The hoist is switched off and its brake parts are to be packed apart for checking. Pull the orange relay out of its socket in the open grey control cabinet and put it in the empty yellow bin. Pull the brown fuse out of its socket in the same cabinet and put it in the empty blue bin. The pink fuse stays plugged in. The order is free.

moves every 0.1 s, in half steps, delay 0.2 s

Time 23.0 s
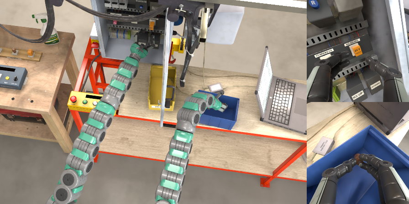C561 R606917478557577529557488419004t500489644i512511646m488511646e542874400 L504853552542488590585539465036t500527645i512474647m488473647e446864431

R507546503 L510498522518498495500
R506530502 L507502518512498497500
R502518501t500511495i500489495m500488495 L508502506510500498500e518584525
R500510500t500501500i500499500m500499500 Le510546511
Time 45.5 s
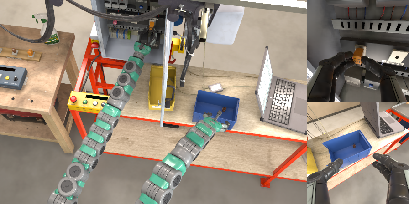C561 R591882439543570557580499440072t500455645i512544646m488544647e522823350 L506852557539472588408495539015t500515646i512481647m488486645e452890442

hold
Lt500488496i500511497m500505499
Lt500487495i500511496
Li500512496m500506498
Lt500486494m500507498
Lt500485494i500513496m500508498
Lt500484493i500514495
hold
Lt500483492i500515495m500510497
hold
Lt500481491i500516494m500511496
hold
Lt500480490i500518493m500512495
hold
Lt500478489m500513495
Li500519492m500514495
L501500498
L502500496t500476488i500521492m500515494
L501498494
R500500500 L501498492t500475487i500522491m500516493
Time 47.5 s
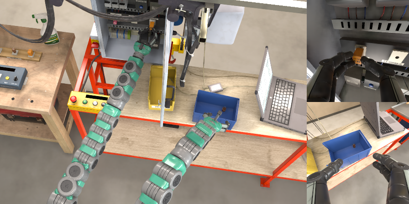C561 R591882439543570557580499440072t500455645i512544646m488544647e522823350 L506852557539472588408494539014t500514645i512481647m488486646e451890443

L497500492502500501500e480498500
L498500490
L497500488
L499500487501502498500
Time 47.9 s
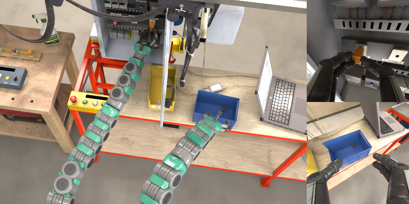C561 R591882439543570557580499440072t500455645i512544646m488544647e522823350 L506852556538472588408494538013t500513645i512481647m488486646e449891443

L497502488
L497502492e488502497
L498500495502500501500e493498497
hold
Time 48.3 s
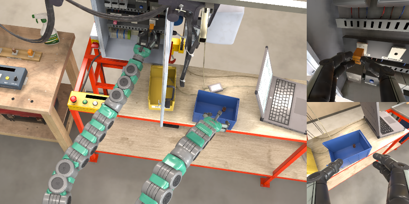C561 R591882439543570557580499440072t500455645i512544646m488544647e522823350 L506852553539471587408494539013t500513645i512481647m488486646e445891442

hold
hold
L500498491494496498500t500479489i500521491m500516493
L498498480487490499500t500482491i500519492m500514494
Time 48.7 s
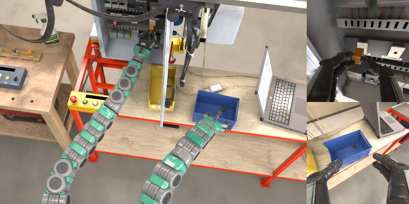C561 R591882439543570557580499440072t500455645i512544646m488544647e522823350 L506852552539470587408494539013t500513645i512481647m488486646e445891441

L496498468482484501500t500484492i500517493m500512495
L494502463478480501500t500486494i500516494m500510496e523406432
L497504457475482507500m500509496e533396425
L493508460472482510500t500487495e540390423
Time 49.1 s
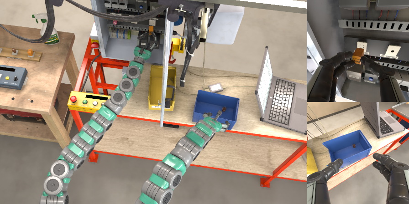C561 R591882439543570557580499440072t500455645i512544646m488544647e522823350 L505852549533476591406497533013t500513645i512480647m488486646e445883436

L496516463471488516500i500515494m500508497e539396430
L498522469473494523500t500488495e529406443
L500526474475502528500e517422461
L504530480477508529500e506442476
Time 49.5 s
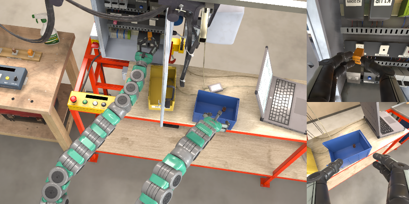C561 R591882439543570557580499440072t500455645i512544646m488544647e522823350 L504855541524493597403495524014t500514645i512480647m488486646e452864422

L505532485478510530500i500514495e498460488
L506534487480512531500
L505534489480512531500
L505534489482512531500
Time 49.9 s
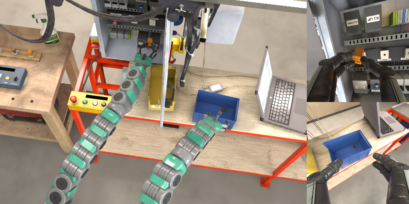C561 R591882439543570557580499440072t500455645i512544646m488544647e522823350 L505861537527513595407480530014t500514645i512480647m488486646e453852416

L508532486483514530500
L507532483483516530500
L507534479483516530500t500492497i500511496m500504498
L506532476483516530500t500491497i500512496m500505498
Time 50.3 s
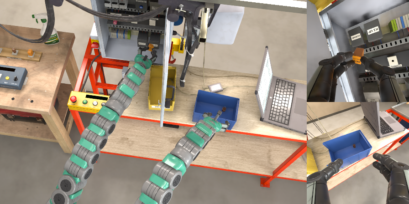C561 R591882439543570557580499440072t500455645i512544646m488544647e522823350 L505868535531531590416466542014t500514645i512480647m488486646e452850417

L506530472484518528500t500490496i500513495m500506497
L504534465482520527500t500488495i500514495m500507497
L502534455481520524500
L503534447480522522500
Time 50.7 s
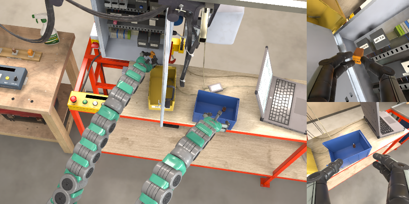C561 R591882439543570557580499440072t500455645i512544646m488544647e522823350 L507876529534549581430456556014t500514645i512480647m488486646e452850418

L502534435481522520500
L499534426479524517500
L499538421478526516500
L499534426478524515500
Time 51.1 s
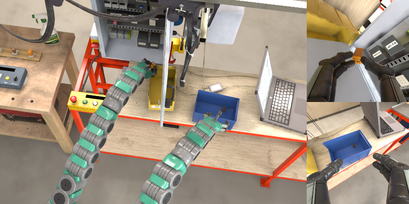C561 R591882439543570557580499440072t500455645i512544646m488544647e522823350 L508883518536564568447454571014t500514645i512481647m488486646e450846416

L499526436482520512500
L499522452485514509500
L499516473491510507500
L500506489
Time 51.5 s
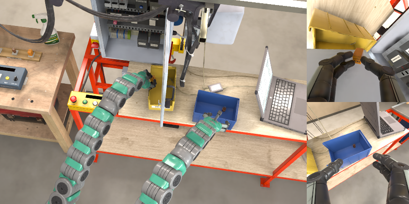C561 R591882439543570557580499440072t500455645i512544646m488544647e522823350 L508891502539576552465460585014t500514645i512481647m488486646e447840412

L499502497
L498502499497500501500
L498502499
hold
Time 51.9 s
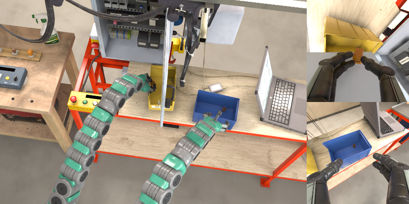C561 R591882439543570557580499440072t500455645i512544646m488544647e522823350 L508893498540579548470462587014t500514645i512481647m488486646e447840411

hold
hold
L501498503504506506500
L502500505505514513500
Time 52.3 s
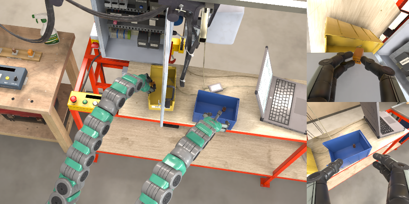C561 R591882439543570557580499440072t500455645i512544646m488544647e522823350 L508893498539579547470463588014t500514645i512481647m488486646e447840411

L509522508501512513500
L517544512496506509500
L522558510493502506500
L522568510491500505500
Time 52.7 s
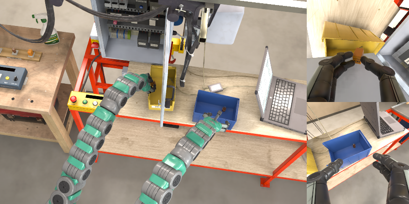C561 R591882439544570557580499440072t500455645i512544646m488544647e522823350 L509896499536582545479460589014t500514645i512481647m488486646e449843414

L521566507492498503500
L519558506492496503500
L516556503492496503500
L514556502493496501500
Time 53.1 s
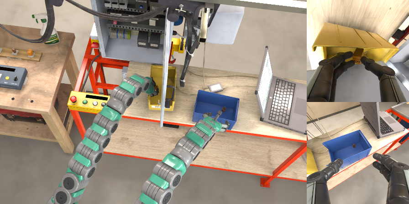C561 R591882439544570557580499440072t500455645i512544646m488544647e522823350 L513909501533585540480465591014t500514645i512481647m488486646e455852419

L510546502494496499500
L508540501493498501500
L508534501495498502500
L508528501497498501500
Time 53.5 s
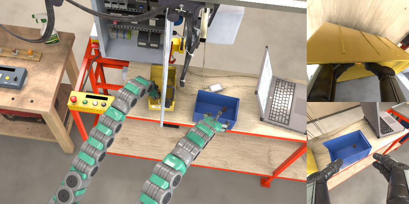C561 R591882439543570557580499440072t500455645i512544646m488544647e522823350 L516920501531588536478470593014t500514645i512481647m488486646e459860423

L506520501497498501500
L503516499
L502512501
L502508501498500499500t500491496i500511496m500505498
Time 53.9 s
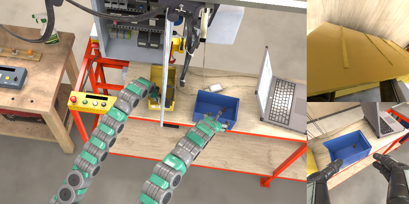C561 R591882439543570557580499440072t500455645i512544646m488544647e522823350 L517925501530589534477472593014t500514645i512481647m488486646e461865425

Lt500497499i500504499m500502499
Lt500501500i500499500m500499500
Lt500501500m500498500
Lt500502500i500498500m500497500
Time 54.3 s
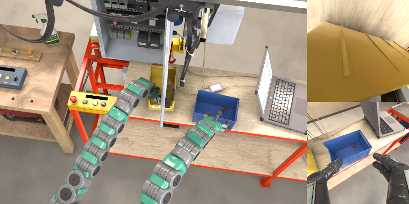C561 R591882439543570557580499440072t500455645i512544646m488544647e522823350 L517927501530589533477473593015t500515646i512480647m488486646e461867426

Lt500502500i500498500m500497500
Lt500507500i500496500m500495500
Li500498500m500496501
Li500501500m500496501
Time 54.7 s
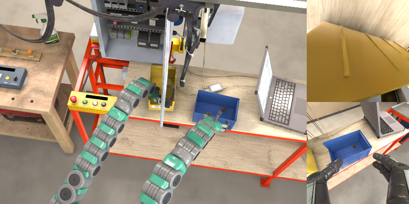C561 R591882439543570557580499440072t500455645i512544646m488544647e522823350 L517927501530589533477473593020t500517646i512478647m488483646e461867426

hold
hold
hold
L496484498502500501500
L492468499504502500500
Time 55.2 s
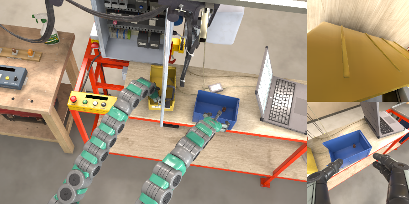C561 R591882439543570557580499440072t500455645i512544646m488544647e522823350 L517927501530589533477473593028t500523646i512478647m488479647e461867426

L489452500507504499500
L485444500510504498500
L482434497510504498500
L478424495510504498500i500499500m500499500
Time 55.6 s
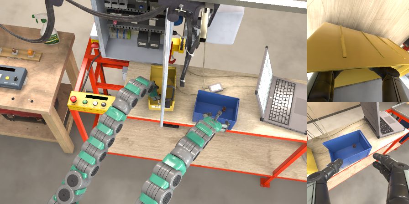C561 R591882439543570557580499440072t500455645i512544646m488544647e522823350 L516920501531588536478470593028t500523646i512478647m488478647e460862424

L475412492511502496500
L471408487513502495500t500502500i500498500m500498500
L464410478514500493500t500504500i500496500m500496500
L455416468510496491500t500502500i500498500m500498500
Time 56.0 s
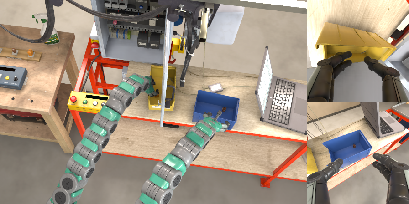C561 R591882439543570557580499440072t500455645i512544646m488544647e522823350 L511903500534584542479463591028t500523646i512478647m488478647e454851418

L446428459508492491500t500507500i500493500m500493500
L439440454508490492500t500501500i500499500m500499500
L440444452507490494500t500506500i500494500m500494500
L446450455506492496500t500501500i500499500m500499500
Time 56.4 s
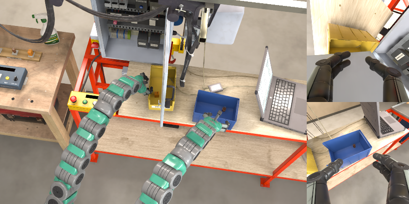C561 R591882439543570557580500440072t500455645i512544646m488544647e522823350 L501886493538577551473456586037t500528646i512473647m488473647e443834406

L459460465503494497500t500507500i500493500m500493500
L472474475503494499500t500509500i500491500m500491500
L484484487t500508500
L493494495
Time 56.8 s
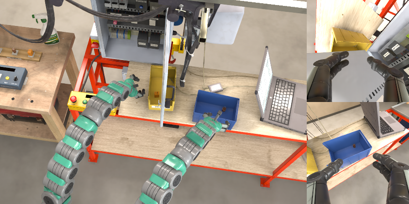C561 R591882439543570557580500440072t500455645i512544646m488544647e522823350 L491877485538573557467453582046t500532646i512469647m488469647e433822392

hold
hold
hold
hold
